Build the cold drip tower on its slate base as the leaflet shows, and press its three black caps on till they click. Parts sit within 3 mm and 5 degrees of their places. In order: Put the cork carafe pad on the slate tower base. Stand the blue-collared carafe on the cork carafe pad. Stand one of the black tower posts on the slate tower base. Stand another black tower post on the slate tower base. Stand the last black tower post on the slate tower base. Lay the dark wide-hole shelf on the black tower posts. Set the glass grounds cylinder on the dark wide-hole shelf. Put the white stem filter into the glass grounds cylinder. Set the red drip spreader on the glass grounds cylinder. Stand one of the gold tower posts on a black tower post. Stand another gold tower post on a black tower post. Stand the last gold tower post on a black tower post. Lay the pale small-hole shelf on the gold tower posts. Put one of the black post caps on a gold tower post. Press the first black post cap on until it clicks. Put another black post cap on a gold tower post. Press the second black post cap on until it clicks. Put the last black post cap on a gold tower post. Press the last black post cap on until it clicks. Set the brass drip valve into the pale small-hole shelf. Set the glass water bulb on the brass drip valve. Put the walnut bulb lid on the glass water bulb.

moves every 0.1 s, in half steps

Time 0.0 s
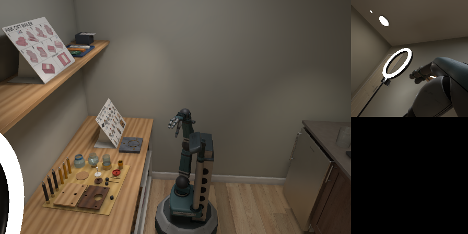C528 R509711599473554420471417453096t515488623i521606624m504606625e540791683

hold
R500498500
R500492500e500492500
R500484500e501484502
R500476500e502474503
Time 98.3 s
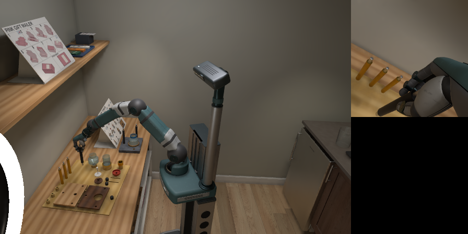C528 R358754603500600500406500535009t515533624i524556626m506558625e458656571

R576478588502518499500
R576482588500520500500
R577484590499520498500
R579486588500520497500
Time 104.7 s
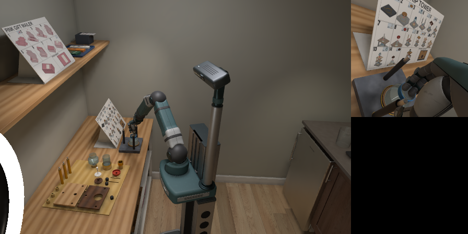C528 R429767682499600499449500586031t515524624i524569626m507570626e482658603

R474478432500490500500t501483500i500518500m500518500
R463498408500486500500t500479500i500521500m500521500
R460508397498484501500
R459512396498484501500
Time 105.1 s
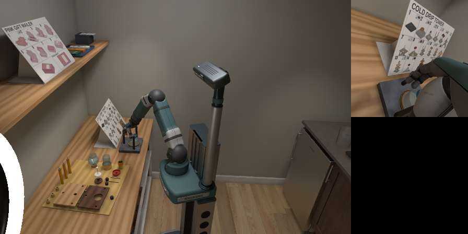C528 R422766663499600499441500581073t515503624i524591626m507591626e481652594

R458512394498482501500
R460514393497480500500
R458514394497480500500
R458516394498480501500
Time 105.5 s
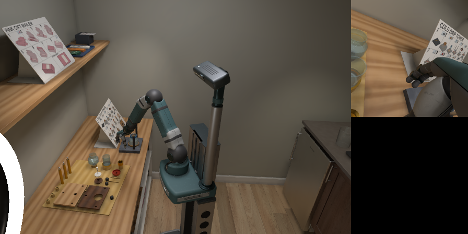C528 R415769644499600498431501573075t515502624i524591626m507592626e478649586

R458518394498480501500
R458520394498478501500
R458520394498478501500
R457520392498478501500
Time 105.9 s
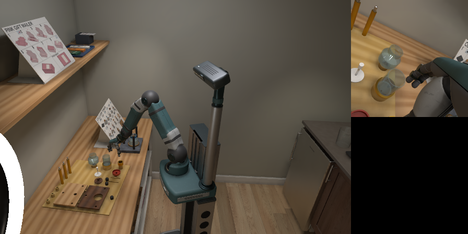C528 R406773620499600498420500560075t515502624i524591626m507592626e474648579

R460522393498478501500
R458524394498478501500
R458524394498476501500
R458524394497476500500
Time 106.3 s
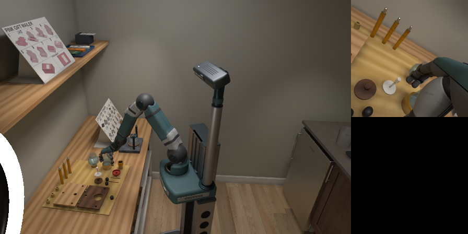C528 R397778598499600497411500545075t515502624i524591626m507592626e467650572

R461528394497476500500
R461530394498478501500
R461532394498478501500
R461532394498478501500
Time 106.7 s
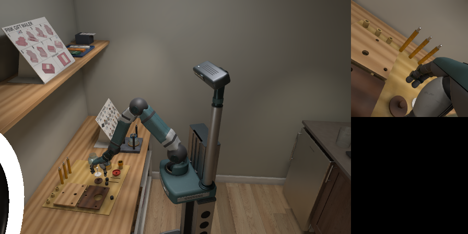C528 R389785577500600496404501529075t515502624i524591626m507592626e459654565

R462534396498478501500
R460536397498478501500
R464536405498480501500
R469534416498482501500
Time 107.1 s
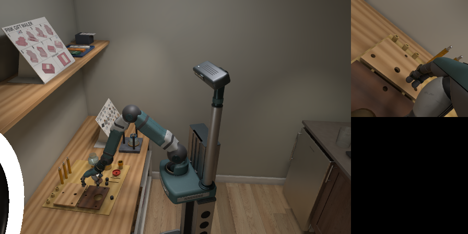C528 R381792557500600496401500515075t515502624i524591626m507592626e451660556

R480532443
R490532470500494500500
R499520488500498500500
hold
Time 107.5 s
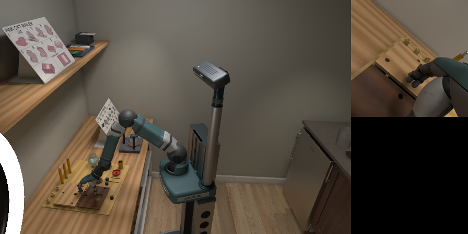C528 R379798551500600495401501510075t515502624i524591626m507592626e446666553

hold
hold
R503514500
R506526501
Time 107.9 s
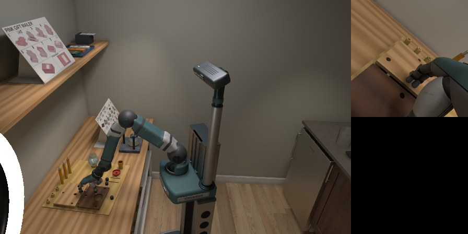C528 R380800551500600495401500511075t515502624i524591626m507592626e446666553

R504526499498502501500
R503520500
R504516499500500500500
R507516500
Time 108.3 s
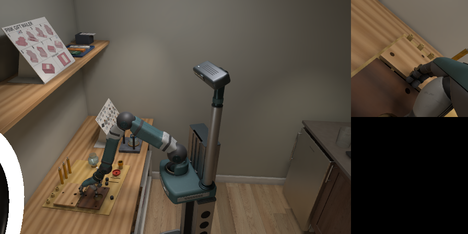C528 R381803551499600495401500511075t515502624i524591626m507592626e443669553

R509516498
R510516500
R507510500
hold
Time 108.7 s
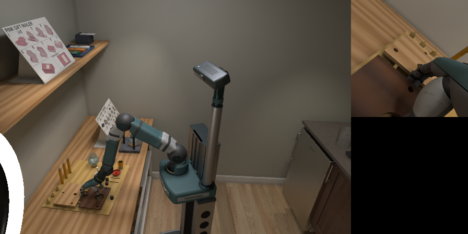C528 R382806551499600495401500511076t515502624i524592625m507592626e442671553

hold
Rt500505500i500495500m500495500
hold
Rt500505500i500495500m500495500
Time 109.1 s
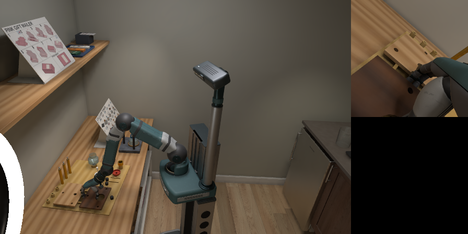C528 R382806551500600495401500511068t515506624i524588625m507588626e442671553

Rt500505500i500502500m500495500
Rt500505500m500495500
Ri500497500m500498499
Rt501516500i499490500m500493499
Rt502527497i499485500m499487498
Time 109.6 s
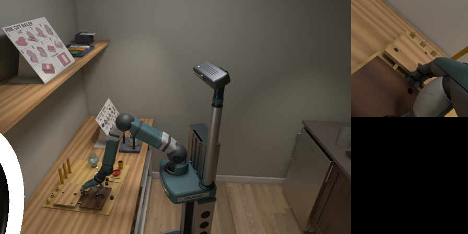C528 R382806551500600495401500511064t515508624i524587626m507587625e442671553

Rt502529495i499486499m499485497
Rt502529495i499484499m499484497
Rm500484497
Rt501529495
hold
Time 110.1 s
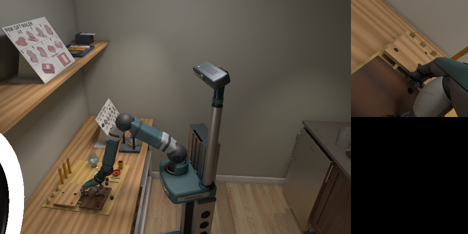C528 R382806551500600495401500511062t515510625i524586626m506586625e442671553

hold
R500478500
R499452498
R501422494
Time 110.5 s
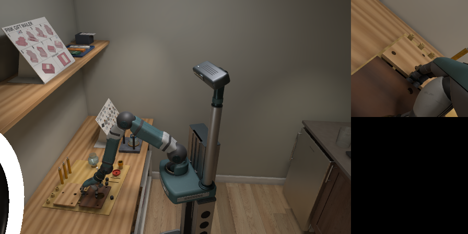C528 R382802551499600495401500511062t515510625i524586626m507586625e445668553

R504402489500498500500
R505392486
R505392486500496500500
R503394488
